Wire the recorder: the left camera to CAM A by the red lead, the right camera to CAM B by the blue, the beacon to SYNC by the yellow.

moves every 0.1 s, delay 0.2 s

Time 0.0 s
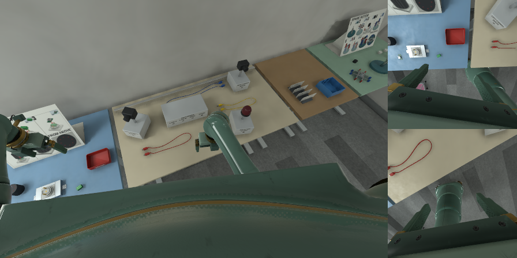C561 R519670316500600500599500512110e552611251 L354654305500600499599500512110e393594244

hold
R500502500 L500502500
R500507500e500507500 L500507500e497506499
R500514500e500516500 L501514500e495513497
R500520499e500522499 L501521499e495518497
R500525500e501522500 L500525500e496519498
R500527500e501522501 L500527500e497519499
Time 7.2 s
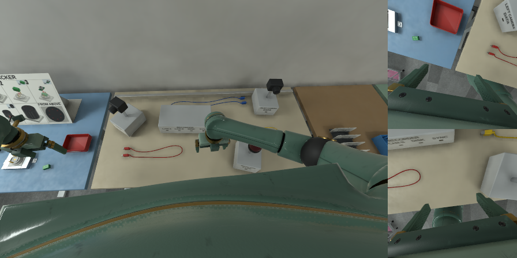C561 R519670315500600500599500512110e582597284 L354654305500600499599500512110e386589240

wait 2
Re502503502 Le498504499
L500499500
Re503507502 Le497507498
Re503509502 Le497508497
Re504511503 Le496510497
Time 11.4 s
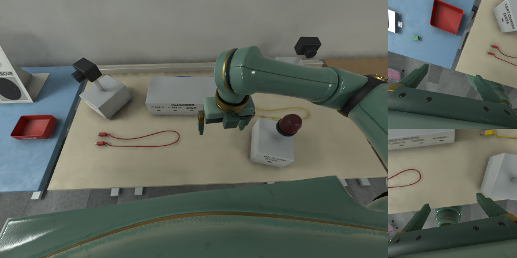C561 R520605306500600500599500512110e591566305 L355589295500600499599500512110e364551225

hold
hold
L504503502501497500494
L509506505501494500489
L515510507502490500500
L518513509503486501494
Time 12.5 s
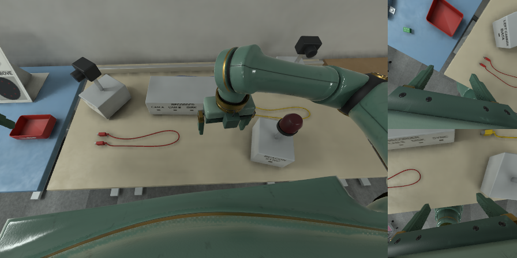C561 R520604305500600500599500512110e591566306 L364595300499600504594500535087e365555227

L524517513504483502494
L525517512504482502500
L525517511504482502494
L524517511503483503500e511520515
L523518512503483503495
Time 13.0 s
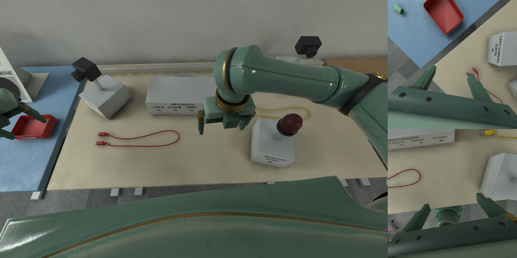C561 R520604305500600500599500512110e591566306 L378605307492599510575500566076e368563232

L523518513503482503500
L524518513502482503494
L523517512502482504500
L521517511502482504494
L522517511502483504500e519518521
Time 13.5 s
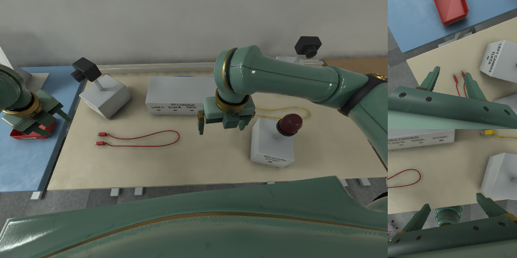C561 R520604305500600500599500512110e591566306 L389614313483598510553500585059e375573242

L524517511502483504495
L525517511502482504500
L523516510501483504494
L518513508501486503500
L516507511502491502500e527519512
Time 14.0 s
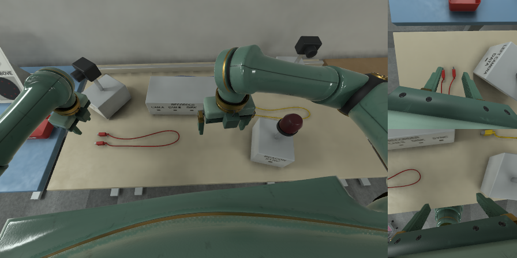C561 R520604305500600500599500512110e591566306 L403624320472596506519500598048e385581254

L514503514503494502500e560546502
L509508503500492502494e578555494
L506513494498490502500e560536494
L504509496498493502500
L501503500
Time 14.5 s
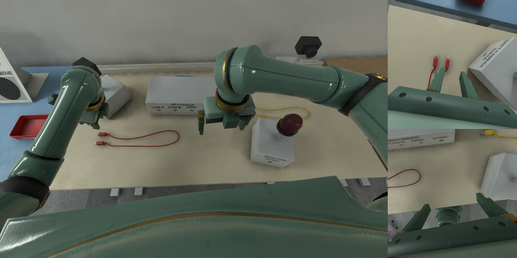C561 R520604305500600500599500512110e591566305 L411629325468595502500498600036e408597258

L500501500500499501500
hold
hold
hold
L499500496500500500503e505504495
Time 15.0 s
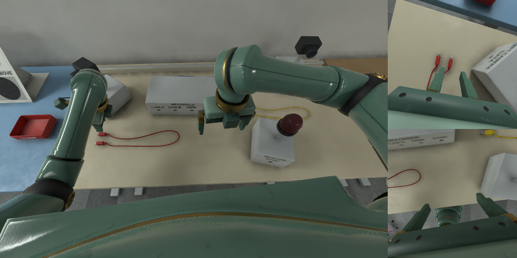C561 R520604305500600500599500512110e591566306 L412632324466594498493500600036e416601259

L498500491e510507490
L496501486500500500496e517512485
L493502482500500500493e516512482
L492506480e509510479
L491509480e500507478
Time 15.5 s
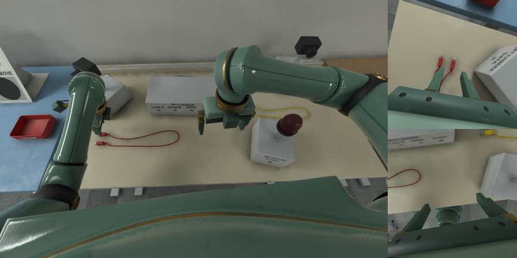C561 R520604305500600500599500512110e591566306 L411632321467594498493500600034e419604255

L492512482e494505480
L493515486500500500497e493503482
L495517492e494502486
L497517496e495501491
L499515497
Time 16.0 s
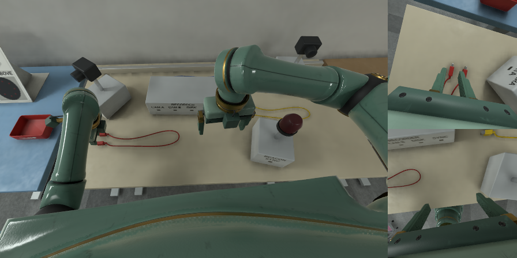C561 R520604305500600500599500512110e591566306 L407637311467594498494500600029e420607245

L499510498
L500505499
L500501499500500500503
hold
hold
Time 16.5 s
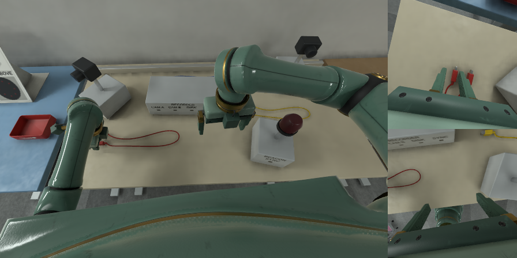C561 R520604305500600500599500512110e591566306 L406644310467594498494500600029e417607242

L500500500501500500496
hold
hold
hold
L500501500499500500500
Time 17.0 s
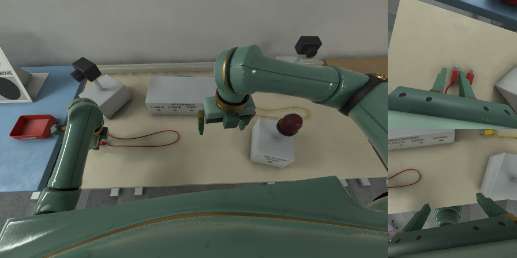C561 R520604305500600500599500512110e591566306 L406644310467594499493499600028e417607241

L500502499
L501500498e505502499
L501499497
L501498496e509503496
L501498495
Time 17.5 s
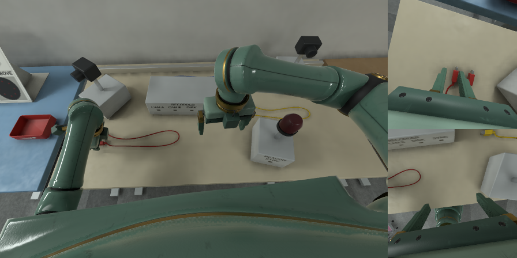C561 R520604305500600500599500512110e591566306 L406644310467594498493500600028e417607241

L501499495
L500499496
L500499496
L500499496
L500500495
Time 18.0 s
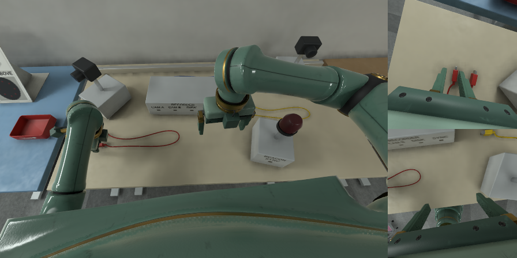C561 R520604305500600500599500512110e591566306 L406644307467594498494500600028e420608239

L500500495
L500501495
L501502495
hold
hold
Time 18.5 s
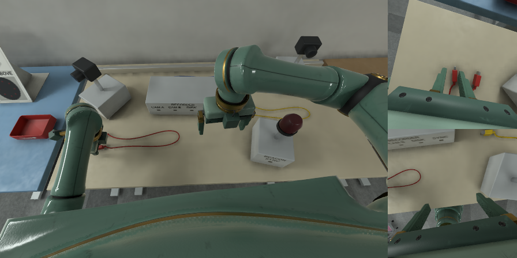C561 R520604305500600500599500512110e591566306 L406644305467594498494500600028e420609237

hold
L500500501500499495503
L500501502501498490496
L500502503502498488500
L501501503502498488500
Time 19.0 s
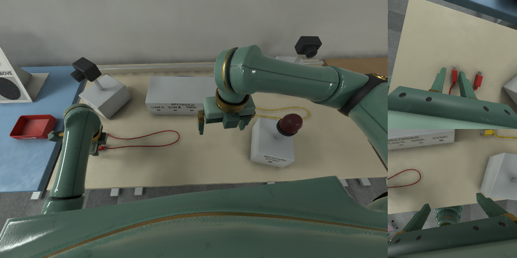C561 R520604305500600500599500512110e591566306 L406645305471596498493500600031e420609237

L501501503501498488500
L501501502501498489500
L500500501
L500499500501500498503
L500499500
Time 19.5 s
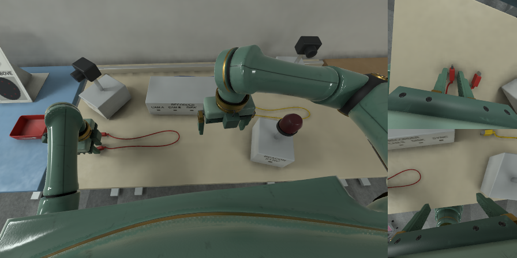C561 R520604305500600500599500512110e591566305 L407646306492600499489500599024e421609238

L500500500500500500483
hold
hold
hold
hold
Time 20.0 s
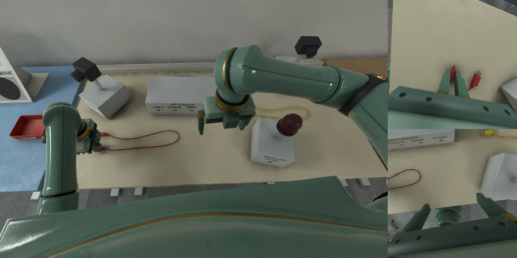C561 R520604305500600500599500512110e591566306 L407646307492600500489499599011e421609238

L500499500503500500496
L500499499506500501500
L500498498511500501500
L501498497515500501500
L501499497517500502500
L501499497519500502500
